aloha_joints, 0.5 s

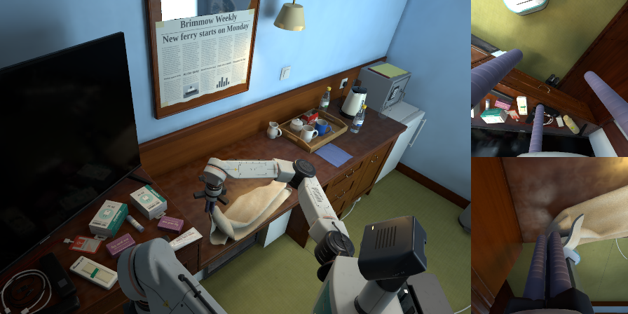R joints 102 81 92 106 48 124 -15, 538 -475 180, 8 -4 -100, -5 -100 4, 9. L joints 152 22 51 72 10 -129 82, 574 147 481, 0 0 -100, 0 100 0, 116. Torso joints 650. Camera 453 425 1205, 0 -78 -62, -99 -7 9
[2.650, 0.375, 0.896, 1.249, 0.178, -2.244, 1.432, 1.00, 1.788, 1.410, 1.605, 1.854, 0.840, 2.164, -0.266, 0.08, 0.650]

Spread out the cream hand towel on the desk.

[2.652, 0.376, 0.895, 1.249, 0.180, -2.245, 1.433, 1.00, 1.643, 1.299, 1.592, 1.573, 0.906, 2.044, -0.362, 0.05, 0.650]
